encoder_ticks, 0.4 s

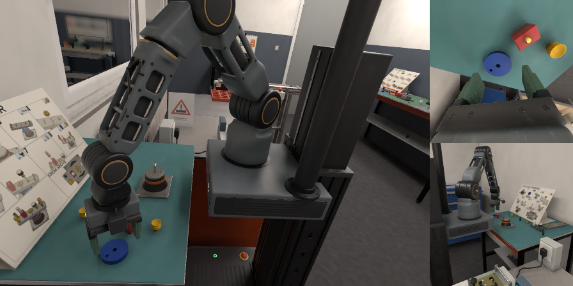R joints -39 39 112 -1 29 99, 385 265 55, 0 0 -100, -86 -51 0, 73. Torso joints 552. Base. Camera 234 634 480, -10 -89 -44, -99 6 10
1600,2487,3324,2042,2382,3178,73,552,0,0,2048

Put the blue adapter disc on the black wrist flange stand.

1601,2492,3325,2053,2375,3173,73,552,0,0,2048
